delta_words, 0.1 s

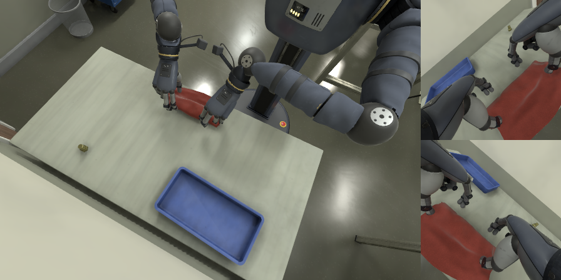R -91 612 392, 9 99 -5, -24 -3 -97, 58, tips 14 10 124, 24 83 125, 6 84 125, -10 40 66, -21 39 59. L 33 612 331, -9 99 5, 65 2 76, 58, tips 14 -10 125, 23 -83 125, 7 -83 125, -10 -41 66, -21 -39 59. Camera 1536, 4 93 36, 100 -5 0

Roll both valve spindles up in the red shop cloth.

R left 1 down 9 near 4t500500500i500500500r500500500l500500500 L left 3 down 8 near 2 close 1t500500500i500500500m500500500r500500500l500500500
